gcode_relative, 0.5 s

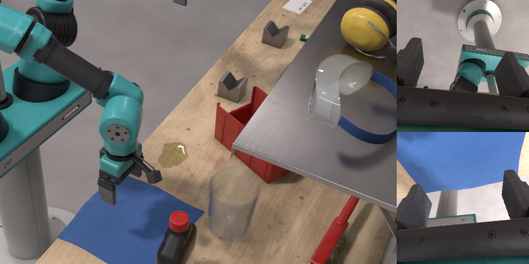R 610 -238 1035, -1 0 -100, 2 -100 0, 94. L 463 295 1245, 0 0 -100, 0 -100 0, 94. Camera 1182 -1030 2061, -33 68 -66, 86 50 8

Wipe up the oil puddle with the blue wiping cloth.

T1 G91 G1 X19.5 Y9.4 Z-74.8
